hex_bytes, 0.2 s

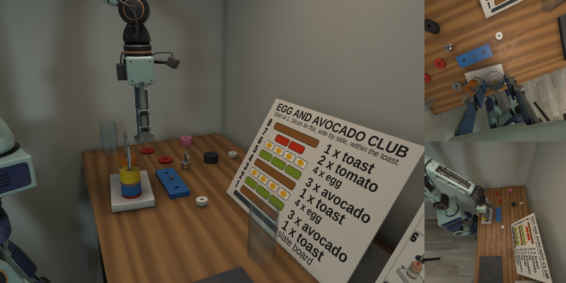R -171 246 766, 0 100 0, 30 0 -95, 50. Base. Camera 452, 0 34 94, 100 -1 0

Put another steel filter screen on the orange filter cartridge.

74159B7C8800800800B86800800800
